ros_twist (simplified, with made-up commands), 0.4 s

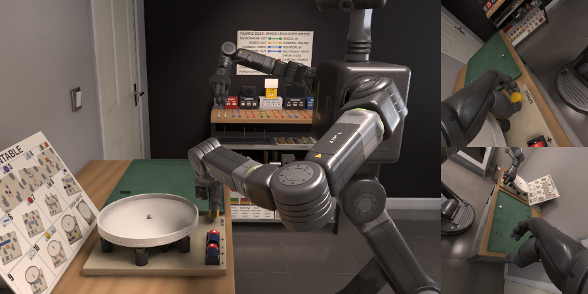R 356 -507 264, 0 0 -100, 32 95 0, 36, tips 15 21 124, 24 72 125, 6 72 125, -10 40 66, -21 39 60. L 377 96 56, -1 0 -100, -1 100 0, 20, tips 15 -30 124, 24 -65 125, 6 -66 125, -11 -43 56, -22 -42 51. Base. Camera 356 1051 524, 1 -96 -28, -100 -1 1

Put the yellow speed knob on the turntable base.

right_twist: {linear: {x: 0.000, y: 0.000, z: 0.000}, angular: {x: 0.00, y: 0.00, z: 0.00}}
right_gripper: {position: 0.036}
right_thumb: {thumb_x: 0.000, thumb_y: 0.000, thumb_z: 0.000}
right_index: {index_x: 0.000, index_y: 0.000, index_z: 0.000}
right_middle: {middle_x: 0.000, middle_y: 0.000, middle_z: 0.000}
right_ring: {ring_x: 0.000, ring_y: 0.000, ring_z: 0.000}
right_little: {little_x: 0.000, little_y: 0.000, little_z: 0.000}
left_twist: {linear: {x: 0.003, y: -0.002, z: -0.002}, angular: {x: 0.00, y: 0.00, z: 0.00}}
left_gripper: {position: 0.005}
left_thumb: {thumb_x: 0.000, thumb_y: 0.000, thumb_z: 0.000}
left_index: {index_x: 0.000, index_y: 0.000, index_z: 0.000}
left_middle: {middle_x: 0.000, middle_y: 0.000, middle_z: 0.000}
left_ring: {ring_x: 0.000, ring_y: 0.000, ring_z: 0.000}
left_little: {little_x: 0.000, little_y: 0.000, little_z: 0.000}
cmd_vel: {linear: {x: 0.000, y: 0.000}, angular: {z: 0.000}}
